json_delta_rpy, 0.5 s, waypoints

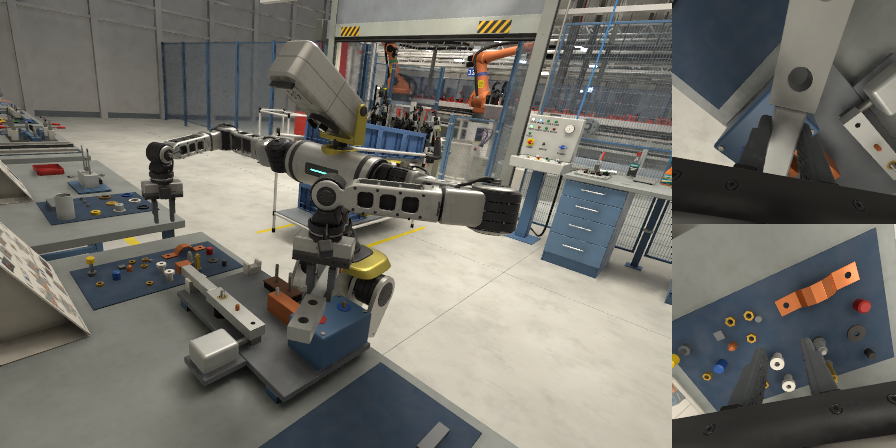R 326 -454 147, 0 0 -100, -97 26 0, 36. L 362 241 206, 0 1 -100, 46 -89 -1, 28. Base. Camera 865 646 588, -75 -57 -34, -63 77 10

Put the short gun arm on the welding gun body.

{"right": {"position": {"x": -0.2, "y": -0.3, "z": -0.2}}, "left": {"position": {"x": -75.2, "y": -167.7, "z": 2.1}, "rotation": {"roll": -0.3, "pitch": 0.2, "yaw": 28.0}, "grip": 0.00}}
